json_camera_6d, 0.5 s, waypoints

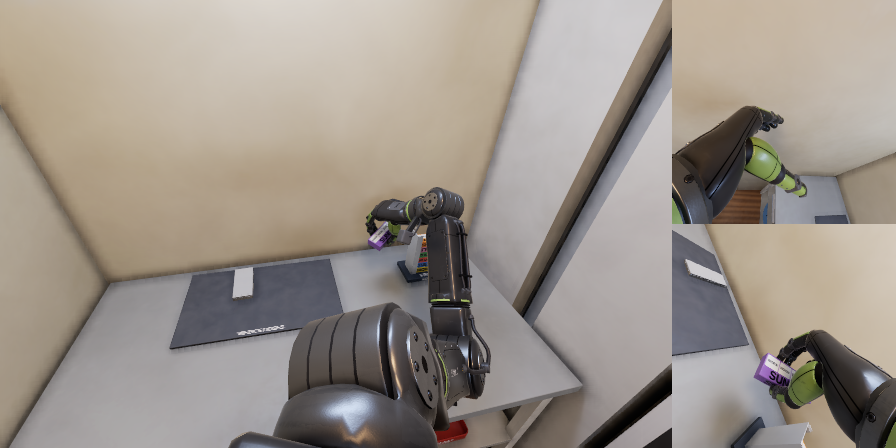R 121 29 781, -4 59 81, -75 -55 37, 34, tips 15 19 124, 25 67 125, 8 68 125, -10 43 56, -22 42 51. L -414 -51 -101, -29 8 95, 90 -32 30, 96, tips 15 12 123, 21 -106 124, 4 -106 125, -13 -107 122, -28 -104 102. Base. Head -79 33. Camera 1448, 0 -83 -55
{"right": {"position": [0.121, 0.029, 0.781], "rotation": [-0.662, 0.586, -0.467, -0.748, -0.554, 0.365], "gripper": 0.034, "thumb": [0.015, 0.019, 0.124], "index": [0.025, 0.067, 0.125], "middle": [0.008, 0.068, 0.125], "ring": [-0.010, 0.043, 0.056], "little": [-0.022, 0.042, 0.051]}, "left": {"position": [-0.414, -0.051, -0.101], "rotation": [-0.324, -0.946, -0.024, 0.900, -0.316, 0.302], "gripper": 0.096, "thumb": [0.015, 0.012, 0.123], "index": [0.021, -0.106, 0.124], "middle": [0.004, -0.106, 0.125], "ring": [-0.013, -0.107, 0.122], "little": [-0.028, -0.104, 0.102]}, "base": [0.000, 0.000, 0.000], "head": [-1.379, 0.583]}

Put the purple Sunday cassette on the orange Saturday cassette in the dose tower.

{"right": {"position": [0.242, -0.015, 0.813], "rotation": [-0.957, 0.185, -0.224, -0.290, -0.655, 0.698], "gripper": 0.019, "thumb": [0.020, 0.058, 0.110], "index": [0.022, 0.049, 0.119], "middle": [0.006, 0.049, 0.117], "ring": [-0.010, 0.044, 0.055], "little": [-0.021, 0.041, 0.052]}, "left": {"position": [-0.414, -0.051, -0.101], "rotation": [-0.325, -0.945, -0.024, 0.899, -0.317, 0.301], "gripper": 0.096, "thumb": [0.015, 0.012, 0.123], "index": [0.021, -0.106, 0.124], "middle": [0.004, -0.106, 0.125], "ring": [-0.013, -0.107, 0.122], "little": [-0.028, -0.104, 0.102]}, "base": [0.000, 0.000, 0.000], "head": [-1.378, 0.583]}
